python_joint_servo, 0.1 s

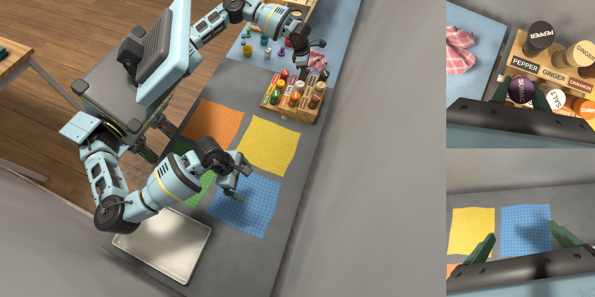R joints 136 32 -80 94 80 -86 47, 618 -122 223, 48 13 -87, 26 -97 0, 110. L joints -16 121 37 74 107 -61 18, 615 550 122, 37 8 -93, 21 -98 0, 41. Torso joints 327. Base. Camera 692 -337 927, -25 37 -89, 87 49 -4
right.servo_j([2.367, 0.557, -1.397, 1.641, 1.402, -1.497, 0.828])
right.gripper.move(0.110)
left.servo_j([-0.272, 2.112, 0.649, 1.299, 1.865, -1.059, 0.322])
left.gripper.move(0.041)
torso.move(0.327)
base.move(0.000, 0.000, 0.000)

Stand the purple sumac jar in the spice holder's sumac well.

left.servo_j([-0.278, 2.111, 0.647, 1.303, 1.863, -1.052, 0.325])
left.gripper.move(0.031)
